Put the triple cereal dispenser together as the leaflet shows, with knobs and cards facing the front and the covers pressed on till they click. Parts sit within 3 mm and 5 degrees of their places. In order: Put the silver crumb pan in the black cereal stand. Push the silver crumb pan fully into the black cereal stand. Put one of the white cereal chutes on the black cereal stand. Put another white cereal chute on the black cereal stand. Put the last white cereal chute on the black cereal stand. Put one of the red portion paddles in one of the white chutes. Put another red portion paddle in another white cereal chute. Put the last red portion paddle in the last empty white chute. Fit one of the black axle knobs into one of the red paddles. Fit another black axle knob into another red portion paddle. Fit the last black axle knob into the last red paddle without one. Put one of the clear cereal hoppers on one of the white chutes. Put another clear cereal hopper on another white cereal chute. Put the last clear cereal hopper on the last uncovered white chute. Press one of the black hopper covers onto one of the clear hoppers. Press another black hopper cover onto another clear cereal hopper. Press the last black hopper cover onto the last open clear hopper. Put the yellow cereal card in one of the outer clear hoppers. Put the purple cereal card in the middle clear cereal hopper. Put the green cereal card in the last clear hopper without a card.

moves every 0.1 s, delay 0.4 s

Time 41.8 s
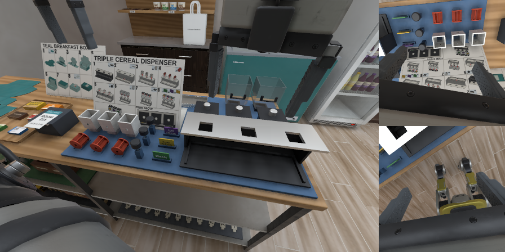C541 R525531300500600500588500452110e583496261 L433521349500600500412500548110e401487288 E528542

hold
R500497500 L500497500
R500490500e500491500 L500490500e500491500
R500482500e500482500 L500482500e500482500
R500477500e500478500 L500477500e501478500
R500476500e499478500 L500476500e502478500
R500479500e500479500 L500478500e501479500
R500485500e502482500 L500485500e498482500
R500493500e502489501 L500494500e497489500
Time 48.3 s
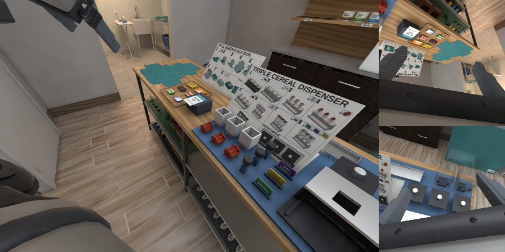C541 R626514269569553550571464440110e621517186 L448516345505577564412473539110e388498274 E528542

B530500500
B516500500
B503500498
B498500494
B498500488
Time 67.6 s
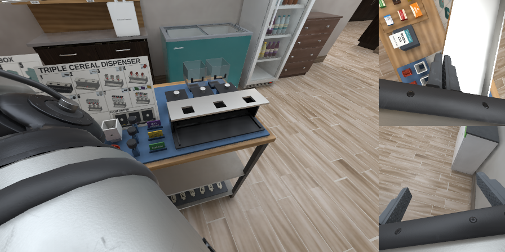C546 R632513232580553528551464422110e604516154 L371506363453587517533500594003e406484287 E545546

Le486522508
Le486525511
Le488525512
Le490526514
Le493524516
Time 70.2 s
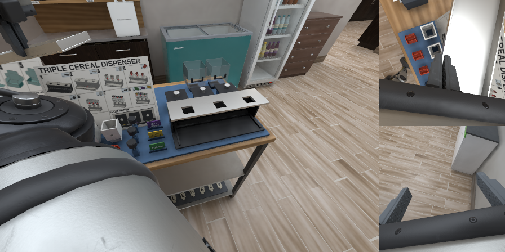C546 R632513232580553528551464422110e604516154 L399535347472595510528498596003e393505277 E545546

L548516485498496497500
L548517486498496497500
L548517487499496497500
L548516488499496498500
L548516488499496499500
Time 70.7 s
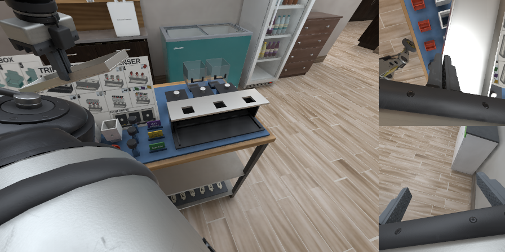C546 R632513232580553528551464422110e604516154 L425546338479598504520500598003e393505279 E545546

L549517488499496499500
L548517488499497500500e520522558
L545515490499497500500e525534561
L541514492499497500500e530545558
L533512493499497500500e532550547
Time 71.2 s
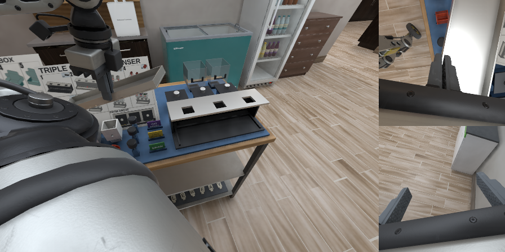C546 R632513232580553528551464422110e604516154 L451556330483599499512503599003e397505295 E545546

L523508495500498500500e526543531
L516505497500498500500e520526520
L514504497e517513515
L514504497e517510513
L514504497500499501500e518510513
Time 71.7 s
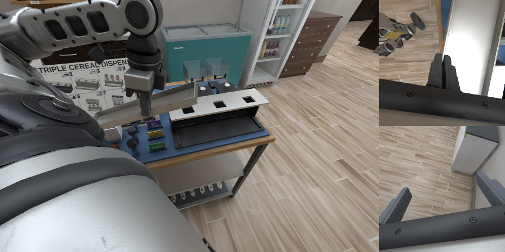C546 R632513232580553528551464422110e604516154 L474564324483598496505505600003e413524326 E545546

L513505497e518508511
L522508496500498501500e527510515
L537513493500497502500e543513522
L546517492499496504500e556513522
L548518493499496504500e555507517
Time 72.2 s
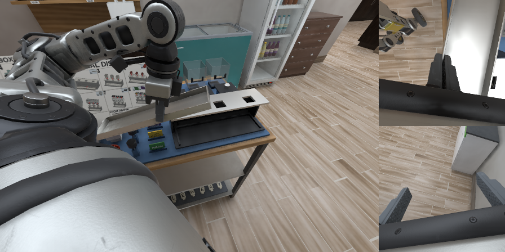C546 R632513232580553528551464422110e604516154 L482567322483598495503506600003e423533334 E545546

L547519494500496503500e551498512
L546519495501496504500e552494508
L546519496500496505500e552490504
L546521498500496505500e552486500
L545522500501496505500e552485496
